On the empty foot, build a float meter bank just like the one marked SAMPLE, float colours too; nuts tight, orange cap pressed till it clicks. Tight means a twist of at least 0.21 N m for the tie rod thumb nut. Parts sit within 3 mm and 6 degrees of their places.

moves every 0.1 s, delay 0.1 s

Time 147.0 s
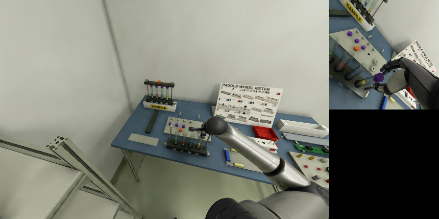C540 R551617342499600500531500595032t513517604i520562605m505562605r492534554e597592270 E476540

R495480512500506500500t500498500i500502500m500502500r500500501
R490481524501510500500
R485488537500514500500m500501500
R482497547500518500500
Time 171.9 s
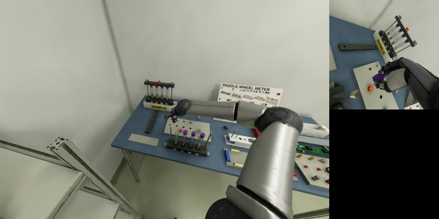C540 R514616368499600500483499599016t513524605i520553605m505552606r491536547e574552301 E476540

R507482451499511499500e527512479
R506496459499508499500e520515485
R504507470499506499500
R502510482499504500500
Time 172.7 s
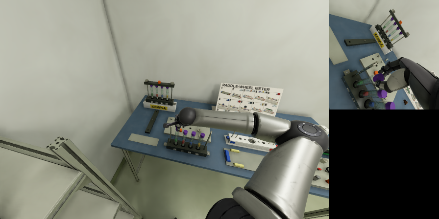C540 R517613350498600500498500600016t512523604i520553605m505552606r491536547e584556292 E476540

hold
hold
hold
R499500500
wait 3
R498500499501500498500
R497501499502500496500
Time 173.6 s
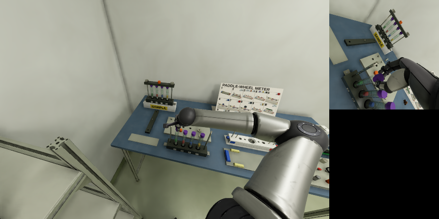C540 R517613350499600500498500600016t512523604i520552605m505552606r491535548e584556293 E476540

R496502499503500495500
R497504500502500496500
R498505500
R499506500
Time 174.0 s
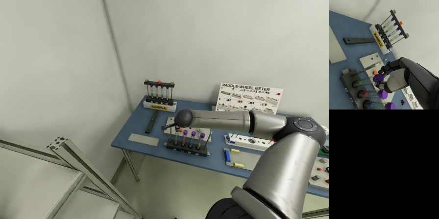C540 R517614350504600503498497600016t512523604i520552605m505552606r491535548e582554294 E476540

R500506499
R499506499
R499506499
R499505499
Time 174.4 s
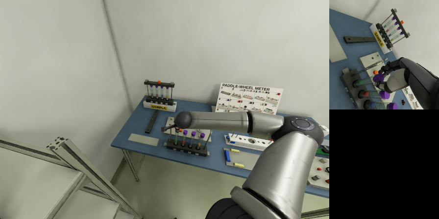C540 R517616350504600503498497600016t512523604i520552605m505552606r491535548e582554295 E476540

R499504499
hold
hold
Rt501507498i499498499r500500501
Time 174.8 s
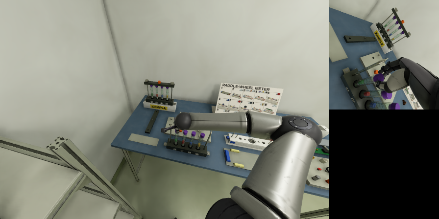C540 R517618350504600503498497600016t512523604i520552605m505552606r491535548e581554295 E476540

hold
hold
R500499500500501500500t501505500m500497499
Rt500502500i500499500m500499500
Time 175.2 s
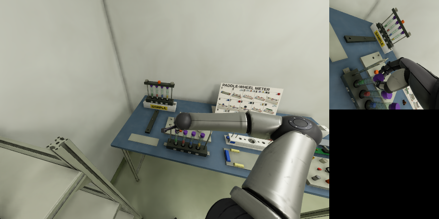C540 R517618350504600503498497600017t512523604i520553605m505552606r491535549e581554295 E476540

Rt500499500i500501500m500501500
R499500499t500498500i500502500m500502500
Rt500497500i500503500m500504500
Rt500496500i500504500m500505500
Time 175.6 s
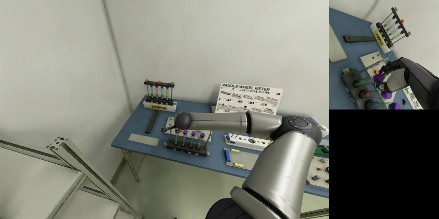C540 R517618350504600503498497600021t512521605i520555605m505555606r491535549e581554295 E476540

Rt500495499i500506500m500508499r500499503
Rt500497500i500505500r500499504
Ri500504500r500499504
Rm500501500r500500503
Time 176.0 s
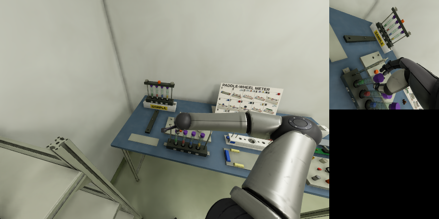C540 R517618350504600503498497600032t512517604i520561605m505562605r491534553e581554295 E476540

R499492499501498500500r500500502
R499481499501494499500r500500502
R499469499500488499500t501492500i500508500m500508500
R500462499500482499500t501489500i500511500m500510500
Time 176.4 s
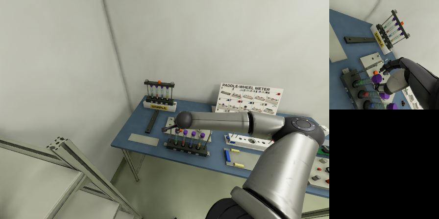C540 R517613350504600504493497600036t512515605i520564605m505564605r491534555e583554293 E476540

R500459499500478499500e518515485
R502459499500476499500i500504500e517521487
R504464498500477499500t500498500e514524490
R509472497500479499500e513527490
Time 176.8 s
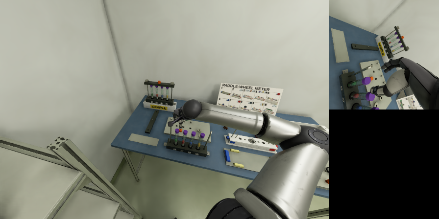C540 R517600350504600504467497595054t513506605i520573605m505572605r491534556e588560289 E476540

R511486496500482499500e511525490
R511502497500485499500
R508510498500490499500
R503509499500494500500
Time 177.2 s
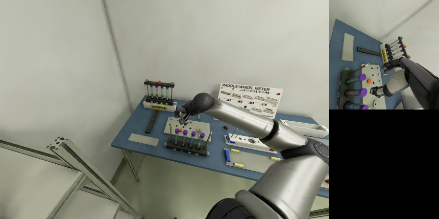C540 R521598349504600505451498587054t513506605i520573605m505572605r491534556e592568286 E476540

R500504499
hold
hold
hold
B500499500
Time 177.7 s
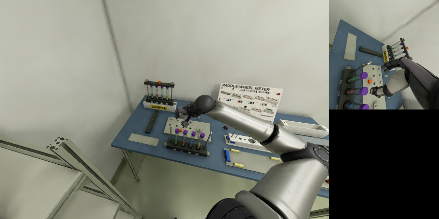C540 R521599349504600505448497586054t513506605i520573605m505572605r491534556e592569285 E476540

B505493500
B513481500
B522467500
B527457500
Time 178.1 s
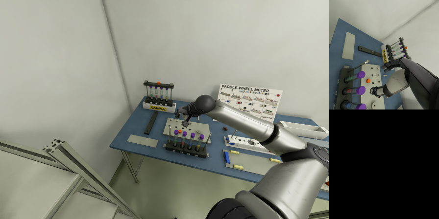C539 R522599350504600506449497586054t513506605i520573605m505572605r491534556e594570287 E476540

B530453500
B530454500
B526461500
B518472500
